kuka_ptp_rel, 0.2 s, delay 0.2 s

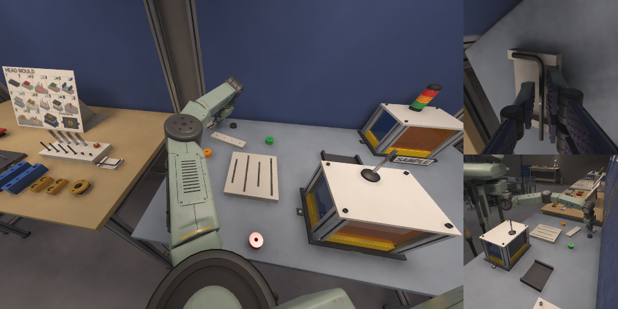R joints -8 100 101 52 105 83 9, 969 -132 28, 40 30 -87, -70 -51 -50, 12. Torso joints 618. Base. Camera 235 -22 501, 69 -19 -70, -27 -96 0

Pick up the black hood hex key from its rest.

PTP_REL {A1 0.07, A2 -0.11, A3 0.06, A4 -0.01, A5 0.05, A6 -0.07, A7 -0.09}
GRIP(0.0)
